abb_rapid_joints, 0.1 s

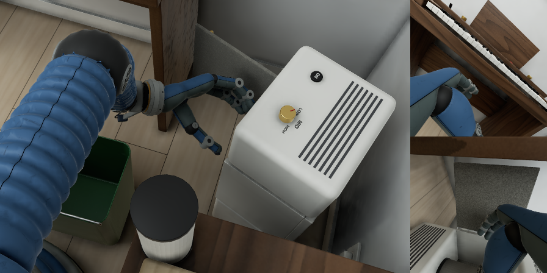R joints 76 -4 8 57 72 69 -94, 695 -450 343, -22 -85 -47, 97 -25 0, 117, tips 26 3 198, 37 146 200, 7 146 199, -22 147 194. L joints 105 22 2 122 -44 80 61, 600 180 613, 36 -87 -33, -92 -39 5, 154, tips 26 17 196, 37 -167 198, 7 -168 200, -22 -169 194. Torso joints 21. Camera 131 -488 1441, 42 7 -90, 29 -96 6
T_ROB_R: MoveAbsJ [76.5,-3.8,8.3,57.3,72.2,69.4,-94.3], vmax, fine, tool0;
T_ROB_R: g_MoveTo 117.1;
T_ROB_R: Set_thumb [25.9,2.9,197.7];
T_ROB_R: Set_index [36.8,145.7,199.6];
T_ROB_R: Set_middle [7.3,146.1,199.3];
T_ROB_R: Set_ring [-21.8,146.8,193.8];
T_ROB_L: MoveAbsJ [105.3,22.0,1.9,122.2,-44.1,80.2,61.5], vmax, fine, tool0;
T_ROB_L: g_MoveTo 153.6;
T_ROB_L: Set_thumb [26.5,17.3,196.4];
T_ROB_L: Set_index [37.1,-167.1,198.5];
T_ROB_L: Set_middle [7.0,-167.7,199.5];
T_ROB_L: Set_ring [-22.1,-168.6,193.7];
Set_torso [21.0];

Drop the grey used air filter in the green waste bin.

T_ROB_R: MoveAbsJ [75.9,-3.4,7.9,56.8,72.2,69.7,-94.2], vmax, fine, tool0;
T_ROB_R: Set_thumb [26.0,3.1,197.7];
T_ROB_R: Set_index [36.7,145.9,199.6];
T_ROB_R: Set_middle [7.3,146.4,199.4];
T_ROB_R: Set_ring [-21.8,147.0,193.8];
T_ROB_L: Set_index [37.1,-167.0,198.5];
T_ROB_L: Set_middle [7.0,-167.6,199.6];
